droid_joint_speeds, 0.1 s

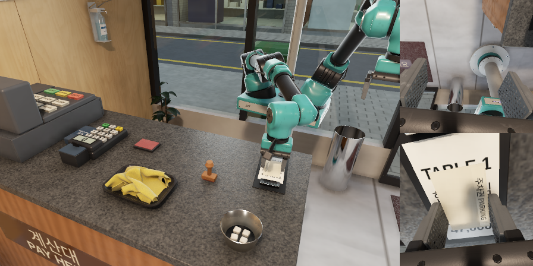R joints -33 84 31 -17 78 25, 752 198 877, 0 0 -100, 25 -97 0, 54. L joints 4 30 70 -20 79 0, 657 447 1147, 0 0 -100, 0 -100 0, 94. Camera 1500 394 1423, -72 -48 -50, -55 83 -1

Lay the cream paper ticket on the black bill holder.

[0.00, 0.00, 0.00, 0.00, 0.00, 0.00, 0.29, 0.00, 0.00, 0.00, 0.00, 0.00, 0.00, 0.00]
